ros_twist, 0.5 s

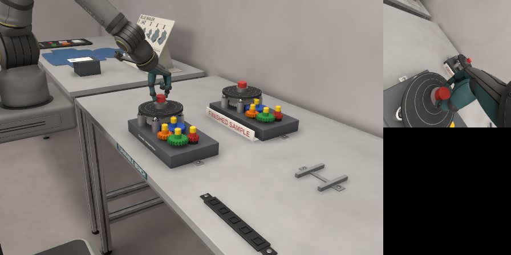R 412 -194 131, 0 0 -100, 98 21 0, 21, tips 11 15 105, 13 60 106, 5 38 58. Base. Camera -36 -1094 457, 48 78 -40, 85 -53 0

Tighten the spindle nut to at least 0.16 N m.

twist: {linear: {x: 0.000, y: 0.000, z: 0.000}, angular: {x: 0.00, y: 0.00, z: 0.00}}
gripper: {position: 0.005}
thumb: {thumb_x: -0.015, thumb_y: 0.025, thumb_z: -0.001}
index: {index_x: 0.017, index_y: -0.025, index_z: -0.003}
middle: {middle_x: 0.000, middle_y: 0.000, middle_z: 0.000}
cmd_vel: {linear: {x: 0.000, y: 0.000}, angular: {z: 0.000}}
